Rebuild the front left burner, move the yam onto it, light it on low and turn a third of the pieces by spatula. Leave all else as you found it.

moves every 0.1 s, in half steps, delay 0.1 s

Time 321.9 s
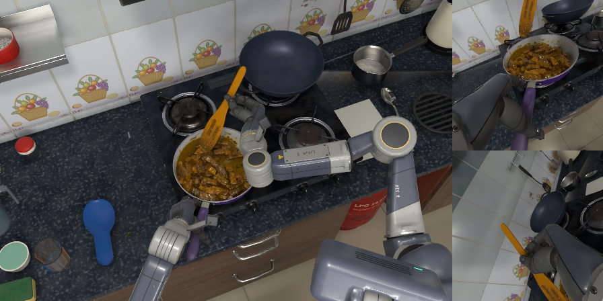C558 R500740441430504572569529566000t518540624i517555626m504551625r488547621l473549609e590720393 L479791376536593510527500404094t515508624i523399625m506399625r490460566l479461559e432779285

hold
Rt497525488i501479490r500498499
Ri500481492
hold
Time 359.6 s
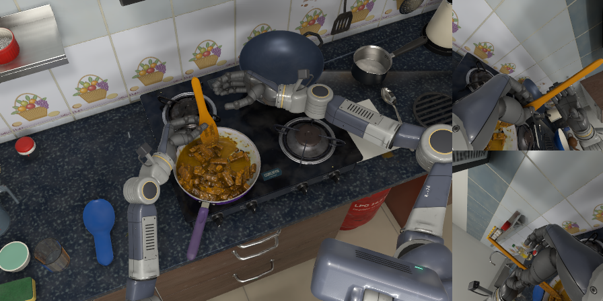C558 R500731435410503457457496590052t515513624i521580626m504580625r488580622l473583609e624728389 L479749426590503543544488411000t515462624i523448625m506448625r490457556l478458551e444787312

R575504454e572508464 L429492469502494532500
R572504446e570512461 L427494465503494536500
R571506444e569512455 L431496467505494536500
R572508446 L437500468505494536500
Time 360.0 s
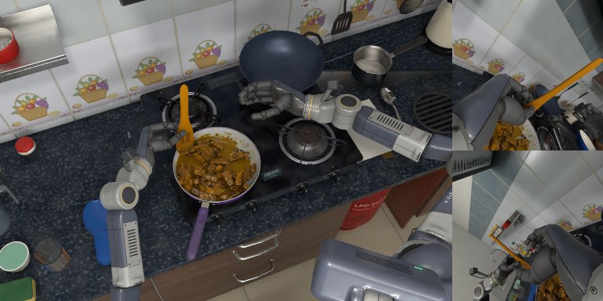C558 R514732426409503458457495590052t515513624i521580626m504580625r488580622l473583609e637729382 L465748420586521547549499413000t515462623i523448625m506448625r490457556l478458551e439783307

R572508446 L442506469502494534500
R571508444e555484438 L446508469502494534500
R570508447e548476435 L450510470503494536500
R561508456e539482443 L452512472503494536500
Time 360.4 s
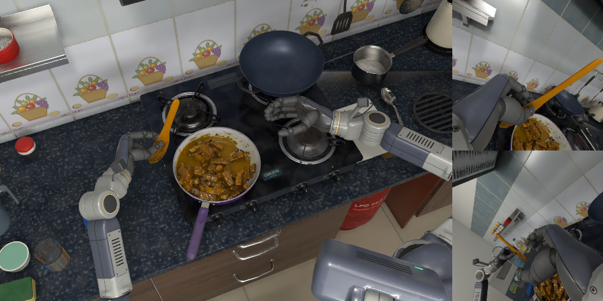C558 R530734415409503458457496590052t515513624i521580626m504580625r488580622l473583609e651728369 L452750414575541552551515415000t515462623i523448625m506448625r490457556l478458551e435780301

R548504468 L452514474502492534500
R526502483 L453516476502492534500
L453516476503494536500
L452516474503494536500e494500471
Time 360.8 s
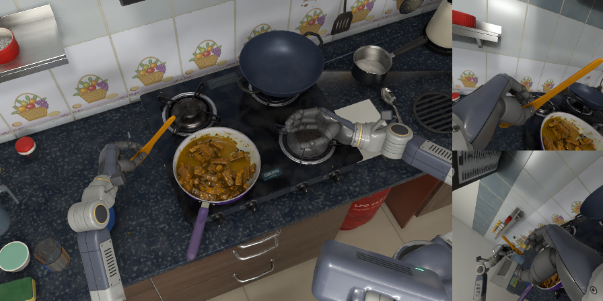C558 R540735408410503457457495590052t515513624i521580626m504580625r488580622l473583609e658726359 L440754408559558556549530418000t515462623i523448625m506448625r490457556l478458551e433780296

L452518472504494534500e496502468
L452516472504494534500
L454516472503494536500
L456520473503494536500
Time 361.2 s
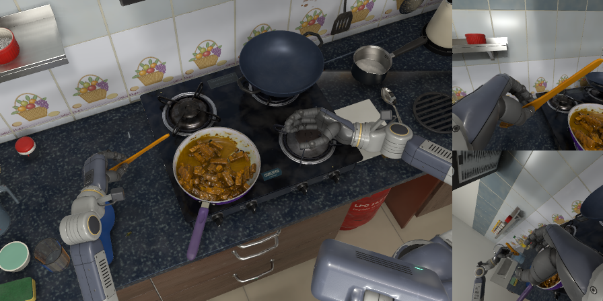C558 R540735408410503457457495590052t515513624i521580626m504580625r488580622l473583609e658726359 L429759403539570560543544421000t515462623i523448625m506448625r490457556l478458551e433781289

L460528475502494534500
R502500498 L465536476502492534500
L467542476503492536500
L471554480503494536500e526534470
